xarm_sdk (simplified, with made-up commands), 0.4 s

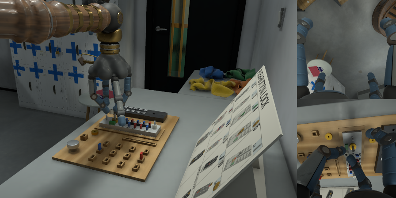R 675 -12 87, 0 0 -100, 91 42 0, 10, tips 0 -15 179, 76 0 184, 0 14 177, -136 0 165. L 489 543 284, 0 0 -100, 0 -100 0, 195, tips 0 110 179, 110 0 179, 0 -110 179, -110 0 179. Camera 839 -767 402, -5 94 -34, 100 7 3
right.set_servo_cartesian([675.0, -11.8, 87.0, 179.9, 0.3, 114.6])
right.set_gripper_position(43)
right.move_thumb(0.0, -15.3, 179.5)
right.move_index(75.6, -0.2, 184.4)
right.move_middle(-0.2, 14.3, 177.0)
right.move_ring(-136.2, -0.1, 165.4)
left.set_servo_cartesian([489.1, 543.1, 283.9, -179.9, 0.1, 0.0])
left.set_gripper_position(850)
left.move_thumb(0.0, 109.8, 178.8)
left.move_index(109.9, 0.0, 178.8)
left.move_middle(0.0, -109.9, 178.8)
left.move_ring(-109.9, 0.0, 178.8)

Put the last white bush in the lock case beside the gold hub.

right.set_servo_cartesian([652.6, 16.0, 80.6, 179.8, 0.0, 129.7])
right.set_gripper_position(0)
right.move_thumb(0.0, -13.5, 178.4)
right.move_index(75.2, -0.2, 184.4)
right.move_middle(-0.1, 12.4, 176.0)
right.move_ring(-136.2, -0.1, 165.5)
left.set_servo_cartesian([489.1, 543.6, 283.7, -180.0, 0.1, 0.0])
